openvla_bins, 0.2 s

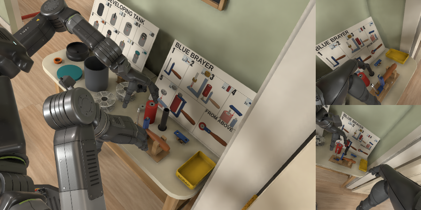R -102 104 687, -14 68 72, 88 -25 41, 96, tips 15 -12 123, 21 106 124, 4 106 125, -13 107 122, -28 104 102. L -62 -10 983, -3 87 49, -92 17 -35, 96, tips 15 12 123, 23 -105 125, 6 -106 125, -10 -40 66, -22 -39 60. Base. Camera 887, 15 -68 -72

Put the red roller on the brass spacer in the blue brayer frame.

128 128 128 128 128 128 255 128 128 128 128 128 128 128 128 128 128 128 128 128 128 128 136 121 142 146 124 133 226 128 119 129 128 139 128 128 137 128 128 128 128 128 128 128 128 128 128
